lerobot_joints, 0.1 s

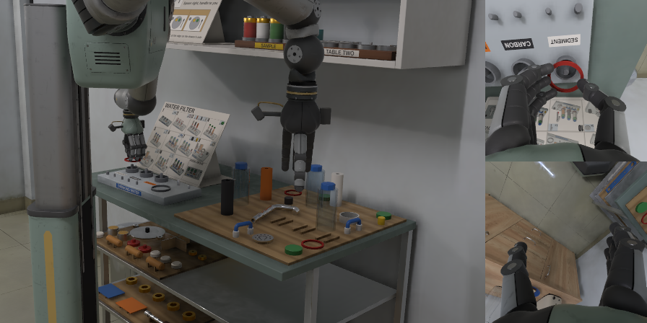R joints 116 53 -126 115 -70 8 59, 468 -300 321, 0 0 -100, 0 100 0, 126, tips 0 -75 145, 23 74 147, 0 74 147, -23 74 147. L joints -12 28 118 60 -27 -91 -137, -115 757 96, 2 0 -100, -65 76 -2, 42, tips 0 27 144, 23 -28 146, 0 -33 147, -23 -22 145. Torso joints 904. Base. Camera 409 -1433 614, -4 97 -23, 100 5 2
{"right_j1.pos": 116.1, "right_j2.pos": 53.1, "right_j3.pos": -126.3, "right_j4.pos": 115.5, "right_j5.pos": -70.2, "right_j6.pos": 7.6, "right_j7.pos": 58.8, "right_grip.pos": 100, "right_thumb_x.pos": 0.0, "right_thumb_y.pos": -75.3, "right_thumb_z.pos": 145.1, "right_index_x.pos": 23.0, "right_index_y.pos": 73.7, "right_index_z.pos": 146.7, "right_middle_x.pos": 0.0, "right_middle_y.pos": 73.7, "right_middle_z.pos": 146.7, "right_ring_x.pos": -23.0, "right_ring_y.pos": 73.7, "right_ring_z.pos": 146.7, "left_j1.pos": -12.4, "left_j2.pos": 28.1, "left_j3.pos": 118.4, "left_j4.pos": 60.3, "left_j5.pos": -27.0, "left_j6.pos": -91.5, "left_j7.pos": -137.3, "left_grip.pos": 33, "left_thumb_x.pos": 0.0, "left_thumb_y.pos": 27.1, "left_thumb_z.pos": 144.4, "left_index_x.pos": 23.0, "left_index_y.pos": -27.5, "left_index_z.pos": 146.4, "left_middle_x.pos": 0.0, "left_middle_y.pos": -32.6, "left_middle_z.pos": 147.4, "left_ring_x.pos": -23.0, "left_ring_y.pos": -21.6, "left_ring_z.pos": 145.3, "t1.pos": 903.5, "forward.pos": 0.0, "left.pos": 0.0, "turn_left.pos": 0.0}

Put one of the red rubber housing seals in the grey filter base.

{"right_j1.pos": 116.1, "right_j2.pos": 53.1, "right_j3.pos": -126.3, "right_j4.pos": 115.5, "right_j5.pos": -70.2, "right_j6.pos": 7.6, "right_j7.pos": 58.8, "right_grip.pos": 100, "right_thumb_x.pos": 0.0, "right_thumb_y.pos": -75.3, "right_thumb_z.pos": 145.1, "right_index_x.pos": 23.0, "right_index_y.pos": 73.6, "right_index_z.pos": 146.8, "right_middle_x.pos": 0.0, "right_middle_y.pos": 73.6, "right_middle_z.pos": 146.8, "right_ring_x.pos": -23.0, "right_ring_y.pos": 73.6, "right_ring_z.pos": 146.8, "left_j1.pos": -11.7, "left_j2.pos": 28.1, "left_j3.pos": 121.4, "left_j4.pos": 59.9, "left_j5.pos": -28.0, "left_j6.pos": -90.7, "left_j7.pos": -138.9, "left_grip.pos": 21, "left_thumb_x.pos": 0.0, "left_thumb_y.pos": 17.6, "left_thumb_z.pos": 142.0, "left_index_x.pos": 23.0, "left_index_y.pos": -22.2, "left_index_z.pos": 145.4, "left_middle_x.pos": 0.0, "left_middle_y.pos": -22.1, "left_middle_z.pos": 145.3, "left_ring_x.pos": -23.0, "left_ring_y.pos": -22.0, "left_ring_z.pos": 145.4, "t1.pos": 903.5, "forward.pos": 0.1, "left.pos": 0.1, "turn_left.pos": 0.0}
